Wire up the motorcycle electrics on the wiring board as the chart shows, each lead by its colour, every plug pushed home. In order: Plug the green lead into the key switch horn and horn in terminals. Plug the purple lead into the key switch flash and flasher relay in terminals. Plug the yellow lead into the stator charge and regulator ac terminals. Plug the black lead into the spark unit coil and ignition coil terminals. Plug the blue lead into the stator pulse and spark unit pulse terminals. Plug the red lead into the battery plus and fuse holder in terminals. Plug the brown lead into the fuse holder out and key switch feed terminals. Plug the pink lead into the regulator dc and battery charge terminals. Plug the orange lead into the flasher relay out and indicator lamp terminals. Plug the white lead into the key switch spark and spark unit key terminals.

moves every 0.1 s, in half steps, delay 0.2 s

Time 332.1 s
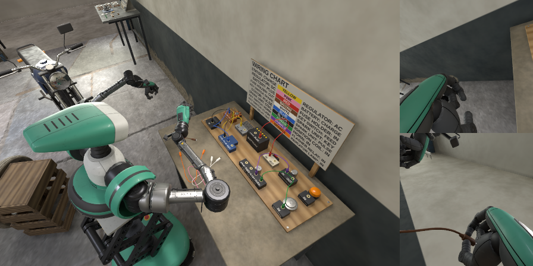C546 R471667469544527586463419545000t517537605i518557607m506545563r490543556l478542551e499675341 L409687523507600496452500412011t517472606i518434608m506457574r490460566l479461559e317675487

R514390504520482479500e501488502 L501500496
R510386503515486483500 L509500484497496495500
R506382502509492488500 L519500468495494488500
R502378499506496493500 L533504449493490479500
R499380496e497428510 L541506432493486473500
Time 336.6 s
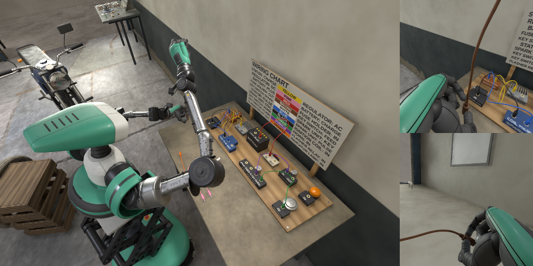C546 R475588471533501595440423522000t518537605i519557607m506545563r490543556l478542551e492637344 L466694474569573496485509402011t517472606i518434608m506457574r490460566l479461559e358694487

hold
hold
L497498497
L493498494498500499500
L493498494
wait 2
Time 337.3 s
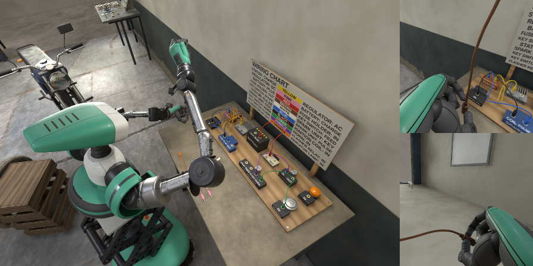C546 R474588471533501595440423522000t518537605i519557607m506545563r490543556l478542551e492637344 L465694474569572495485508402011t517472606i518434608m506457574r490460566l479461559e358694487

hold
Lt500495500i500505500
L501498498
Li500505500
Li501505500
Li501505500
Lt501498500i501506500
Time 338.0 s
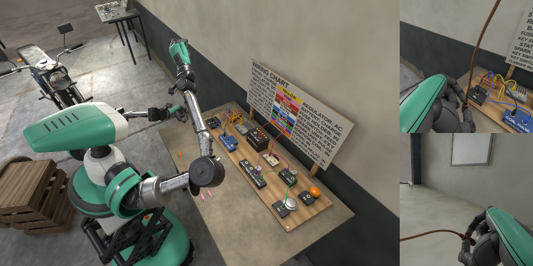C546 R474588471533501595440423522000t518537605i519557607m506545563r490543556l478542551e492637344 L465694473569572495485508402004t517467606i518440608m506457574r490460566l479461559e358694487

Lt501499499i501503498
Lt501491495i501509494m500500497r500499498l500500498
Lt502484490i503515489r500500497
L500500500t502482490i504516489m500500497r500500497l500500497
Lt502481489i504518488m500500497r500500497
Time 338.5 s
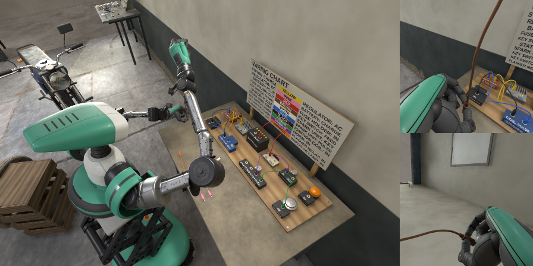C546 R474588471533501595440423522000t518537605i519557607m506545563r490543556l478542551e492637344 L465694473569572495485508402001t518466606i518443608m506457573r490460565l479461558e358694487

Lm500500497r500500497l501499498
L500500500m500500497r500500497l501499498
Rt503515493i504483487 Lm500500497r500500497l500499498
hold
Lm500500497r500499497l500500498
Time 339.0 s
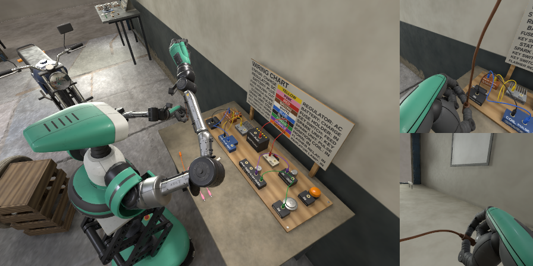C546 R474588471533501595440423522000t518537605i519557607m506545563r490543556l478542551e492637344 L465694473569572495485508402001t518466606i519443608m506457568r490460560l479460554e358694487

hold
R501500498502500501500 Lm500499497l500499498
R503508495502498507500 L498490499504500499500
R508520492501498513500 L498480499511500499500r499499499
R512534485503496521500 L498468499517500498500
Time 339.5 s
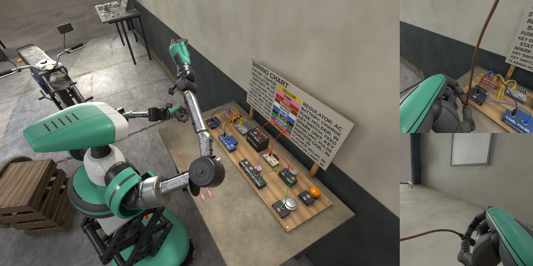C546 R475588470533500595440423521000t519536606i519557607m506545563r490543556l478542551e493638344 L465694473569572495485508402001t518466606i519443608m506456564r490459557l478459552e358694487

R516544479502496530500e515542481 L498460501523500498500
R522560473504494538500e517556474 L497448503532498496500m500499500r500498500
R526566466504492545500 L497436505538498496500
R531580463505492551500 L497426505541498494500
R533584463506492555500 L497422505545500494500e508458510
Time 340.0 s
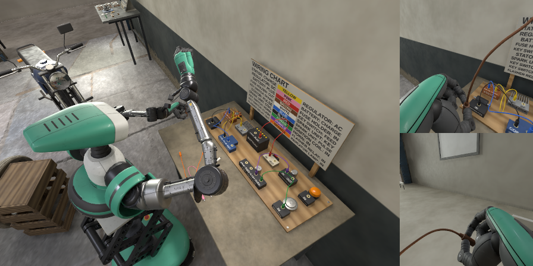C546 R478599466528506596460410517000t519536606i519557607m506545563r490543556l478542551e497651338 L465684475570570510486528405002t518466606i519443608m506455563r490457556l478458551e360689489

R535588464505492557500 L497422505547500494500e504456509
R535588464505490557500 L495424509547500494500e500460506
R532588465505490557500 L495424509545498494500e496464507
R529590470505490557500 L494426509545498494500e492466506
R523590477505492557500 L495424509545500494500e490468506
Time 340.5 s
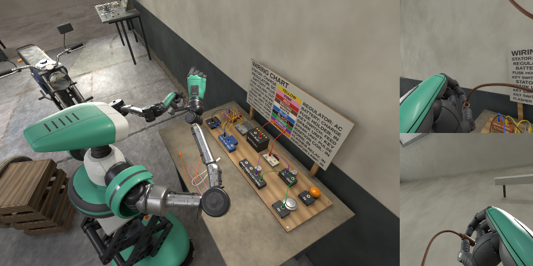C546 R486621456516512598506401512000t519536606i519557607m506545563r490543556l478542551e497669327 L464664478573558536488563423002t518466606i519443608m506455563r490457556l478458551e361679491

R517590484505492557500 L499426510545500494500e488468505
R506592493505492557500 L504426507547500494500e493470504
R496588501505490557500 L508424502547498494500e495470503
R485588508505490557500 L511426497545500494500e500472500
R480584513505492557500 L516424494546500492500e504472499
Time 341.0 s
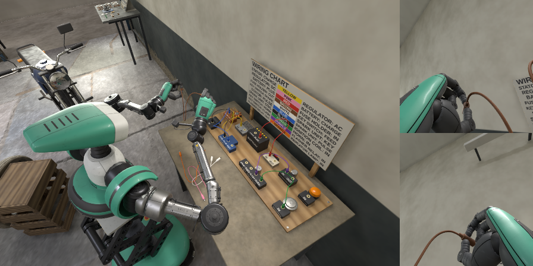C546 R490644452502512599552415510000t519536606i519557607m506545563r490543556l478542551e495679321 L464644480575535556492589455002t518466606i519443608m506455563r490457556l478458551e359671492

R474586520505492557500 L517426490547500494500e504472499
R473586522503492557500 L516424488547500494500e502468499
R471586521503490557500 L519424484545500494500
R472588519503490557500e479574523 L522424481546500492500
R476582518504492553500e467590522 L524424482545500494500
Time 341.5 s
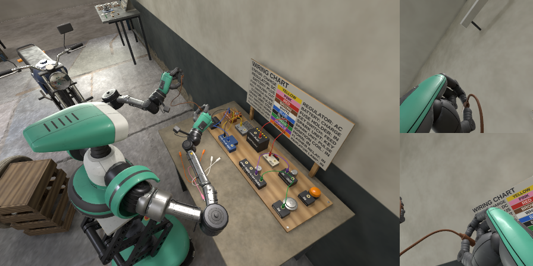C546 R485663455490506599584446512000t519536606i519557607m506545563r490543556l478542551e494688326 L467626479575510565496599490002t518466606i519443608m506455563r490457556l478458551e360664492

R479576517503494549500e460590518 L523424483547500494500
R481562518504494540500e460574516 L523422483547500494500
R481550516504494532500t501515493e461562512 L524426482545500494500
R487536511504496524500e468546510 L521428485543500493500
R490526506502498517500e476532506 L518436488541500494500
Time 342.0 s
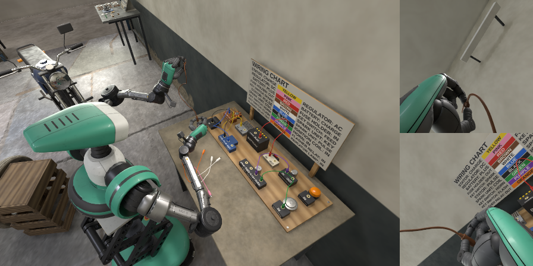C546 R479682460482497598598487517000t519536606i519557607m506545563r490543556l478542551e486707331 L474606475574480564501595530002t518466606i519443608m506455563r490457556l478458551e363657490

R495512505 L515444492534500497500
R498504501 L513454491528502497500
R498500499500500500500 L508466494519502497500
L505478495513500497500
R500498500 L501488496
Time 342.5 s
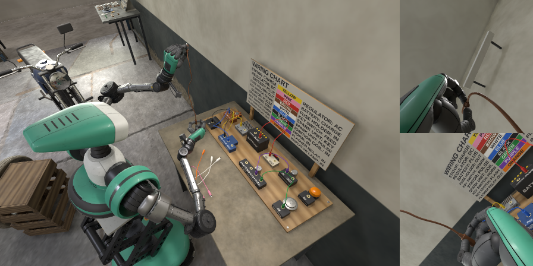C546 R476688462481493598598500519000t519536606i519557607m506545563r490543556l478542551e481714332 L478589471573456553504580560002t518466606i519443608m506455563r490457556l478458551e366650488

R500498500
hold
hold
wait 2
Rt500508496i502491494
R498498501t500501500i500499500e493510502
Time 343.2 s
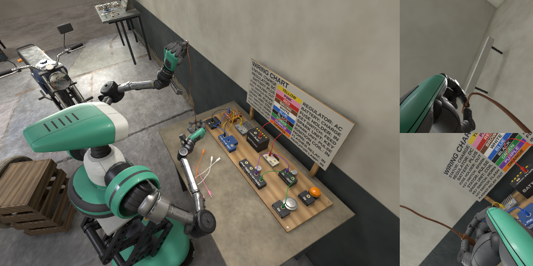C546 R476688462481493598598500519000t519536606i519557607m506545563r490543556l478542551e481714332 L479586470572454551505577563002t518466606i519443608m506455563r490457556l478458551e366650488

Rt500499500i500501500e491512504
Rt500498500i499501500 L500498500
Rt501498501i500502500 L500498500502500501500
Rt501498500i500502499
Rt499492500i499509500m500499504r500498504l500498503
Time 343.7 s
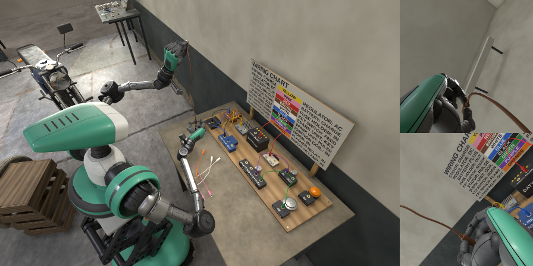C546 R476688462481493598598500519002t518534606i518559608m506545563r490543556l478542551e480716332 L479586471572454551505577563002t518466606i519443608m506455563r490457556l478458551e366650488

R500500500t499494499i499508500m500498507r500499503l500499503
Rt498496500m500499508r500498507l501498505
Rt499499500m500500506r500500504l501500503
Rm500501504r500500504l500500503
Rr500500502l500500502e493508502
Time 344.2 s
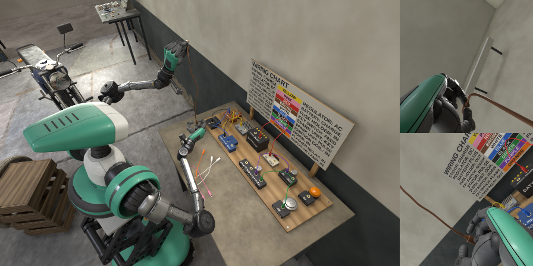C546 R476688462481493598598500519013t518527606i517568607m506543571r490541561l478540555e480716332 L479586471573453551504577564002t518466606i519443608m506455563r490457556l478458551e366650488

R499500496m500500502r500500502
R501500490m500500501l500500501e487510488 Lt500481489i504519487
R503498482496500499500r500499501l500500501e493502481
R502498478490500499500r500499501e503492480
R503500480480500497500r500499501e519476484 Le498496499
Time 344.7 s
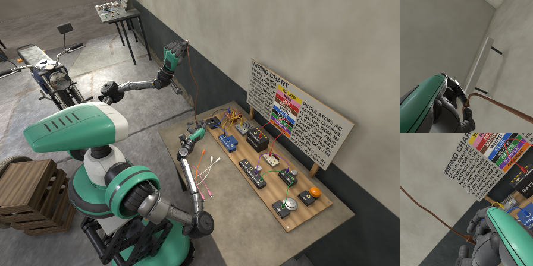C546 R476688461481493598598500519014t517526606i517568607m506543574r490541565l478540558e479717331 L479586471573453551504577564002t518466606i519443609m506455563r490457556l478458551e366650488

R504498486472500495500l501499501e529462493
R503498490467500493500e535452499 Lt506483491i504518486
R503500488462500494500e538448506
R503500488456500492500
R504500486451500491500
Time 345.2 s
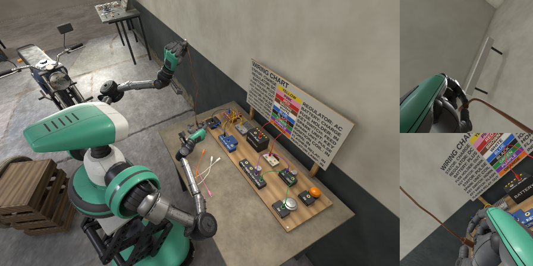C546 R477689457481515597598500519014t517526606i517568607m506543574r490540566l479539559e485708329 L479586471573453551505577564000t514464605i519444608m506455563r490457556l478458551e366649488

R501500488447500490500
R501500488447500490500
R501500490451498491500
R498500491456498492500
R500500494466500495500
